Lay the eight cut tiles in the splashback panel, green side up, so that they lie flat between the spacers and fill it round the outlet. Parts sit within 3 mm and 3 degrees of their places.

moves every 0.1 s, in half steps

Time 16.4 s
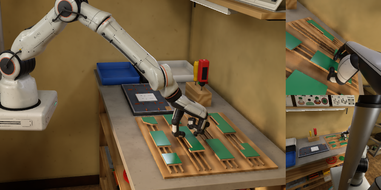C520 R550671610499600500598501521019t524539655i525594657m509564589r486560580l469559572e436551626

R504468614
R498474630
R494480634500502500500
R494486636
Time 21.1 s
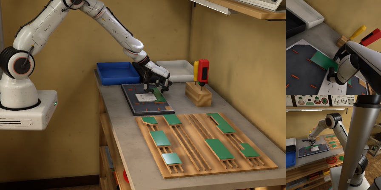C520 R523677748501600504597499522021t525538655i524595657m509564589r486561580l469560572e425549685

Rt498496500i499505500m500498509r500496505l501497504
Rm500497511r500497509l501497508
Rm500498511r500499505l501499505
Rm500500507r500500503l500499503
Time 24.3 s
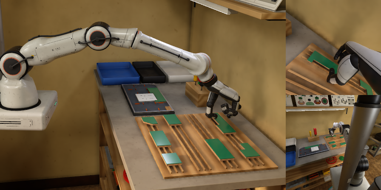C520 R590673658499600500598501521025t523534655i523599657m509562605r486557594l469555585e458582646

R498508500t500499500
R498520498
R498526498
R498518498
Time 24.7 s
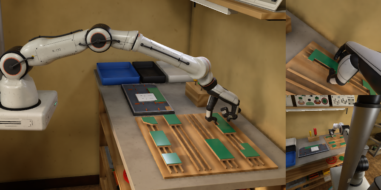C520 R590677658499600500598501521026t523534655i523599657m509562605r486557594l469555585e459584646

R498508500
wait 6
R498498500
hold
hold
R496500500t501506500i501494500
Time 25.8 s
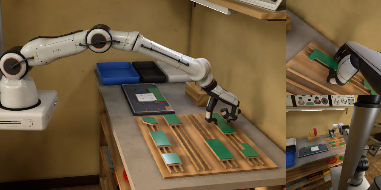C520 R590678658499600500598501521026t523534655i523599657m509562605r486557594l469555585e459584646

R498500500
hold
Rt500503500i500501499
Rt499499499i500497498r500500499
Rt500501499i501495498m500500498r500500497l501501498
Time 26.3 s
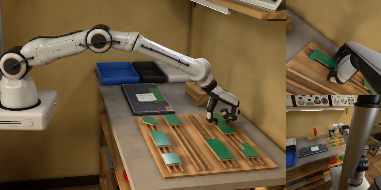C520 R590678658499600500598501521019t524539654i524595656m509562605r486557594l469555585e459585646

Rm500500496r500500496l501501497
Rt500502499m500500495r500500496l501501496
Rt500504499i500495499m500500496r500501496l500500497
Rt500505499m500500496r500501496l500501497
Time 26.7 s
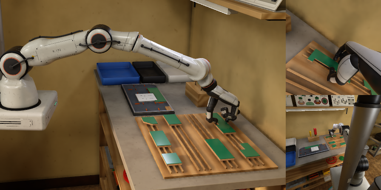C520 R590678658499600500598501521019t524538654i524593656m509562599r486558589l470556580e459585646

Ri501494499m500500497l500501497
Rt501506498m500500497r499501497l500501497
Rt501507498i501493498m500500497r499501497
Rm500500497l500500498
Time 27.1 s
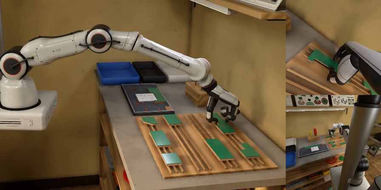C520 R590678658499600500598501521018t524538655i525593656m509562595r486559585l469558577e459585646

Rt501508497i501492497m500501497r500501498l501500498
hold
Rt501510497i501491497m500501498r500501497l501501498
R496498500
R496482500t501511496i502490496m500500497r500501497l500501498
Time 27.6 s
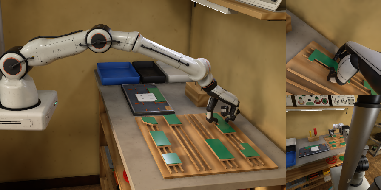C520 R590678658499600500598501521019t524538655i524593657m509563592r486560582l469558574e459584646

R494466500500504500500
R478454508500514500500t501512496i502488496r500501498l500501499
R454456521500526500500
R444468527500532500500
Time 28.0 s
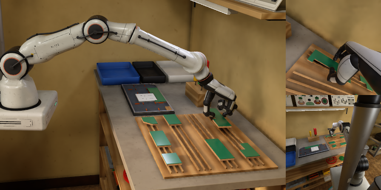C520 R585671660499600501599501510019t524538655i524592657m509563590r486561580l469559573e454573649

R446478527498534500500
R448484529498534502500m500501499l500500499
R448486529498534502500
R446486527498536502500
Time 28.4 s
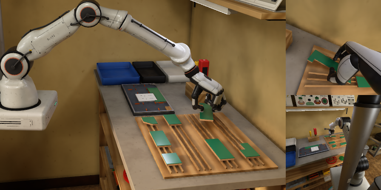C520 R574668666500600502599500484019t524538655i524592657m509564589r486561580l468560572e446560655

R444488529498538502500
R439488535498542502500
R433488541498548502500
R425488549498556502500
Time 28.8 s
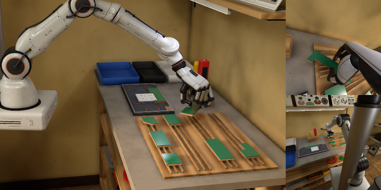C520 R562666673501600503589501454019t524538655i524592658m509564589r486561580l468560572e439552662

R415490555498564502500
R415492555496566502500
R417494553498566504500
R419496557498568504500
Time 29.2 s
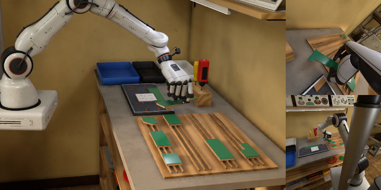C520 R544664685503600502556500417019t524538655i524592658m509564589r486561580l468560572e434551673

R423498557498568506500
R423500563500570506500
R425498563500568504500
R425498563500568504500
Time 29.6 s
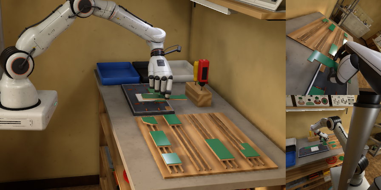C520 R528664698503600501508500400019t524538655i524592658m509564589r486561580l468560572e435558683

R423500565502568504500
R429502563502566504500
R429504565502570504500
R433506563502570504500
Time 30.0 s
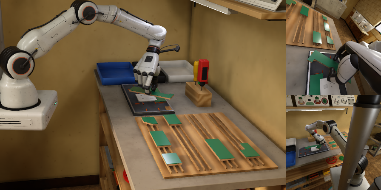C520 R512664712503600500457501410019t524538655i524592658m509564589r486561580l468560572e438567690

R435506561502568504500
R439506563502568502500
R441508565502568502500
R443512565504568502500
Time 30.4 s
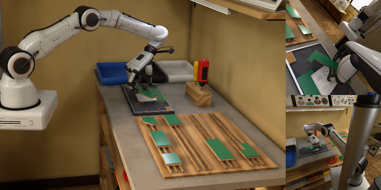C520 R499666725502600498418501443019t524538655i524592658m509564589r486561580l468560572e440573694

R451514559504562502500
R461518549504552502500
R473520536504538502500
R484522520506520500500
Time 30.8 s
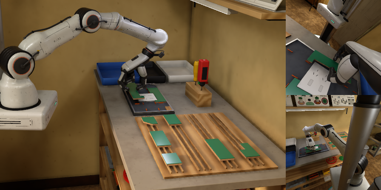C520 R490671736501600496402500478019t524538655i524592658m509564589r486561580l468560572e441575694

R492520506506508500500
hold
hold
hold
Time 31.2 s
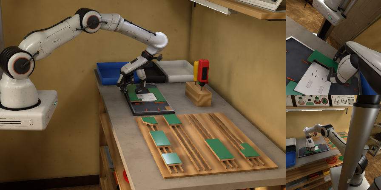C520 R489674737501600498402501482019t524538655i524592658m509564589r486561580l468560572e441575694

R498498500
R500500500498500500500
R500504502492500502500
R502508502488498502500
